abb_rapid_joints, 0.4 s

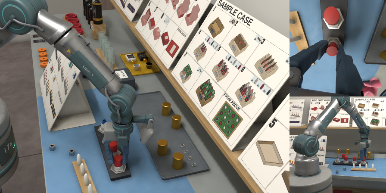R joints 12 45 91 0 44 72, 620 -124 57, -1 1 -100, 100 10 -1, 29. Torso joints 167. Base. Camera 713 -993 881, -2 84 -54, 100 4 2
MoveAbsJ [12.0,45.1,91.3,0.3,44.2,72.1], vmax, fine, tool0;
g_MoveTo 29.0;
Set_torso [166.6];
Set_base [0.0,0.0,0.0];

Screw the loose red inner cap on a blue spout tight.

MoveAbsJ [13.0,45.1,91.7,-0.4,43.7,119.5], vmax, fine, tool0;
g_MoveTo 0.0;
Set_base [0.1,0.0,0.0];
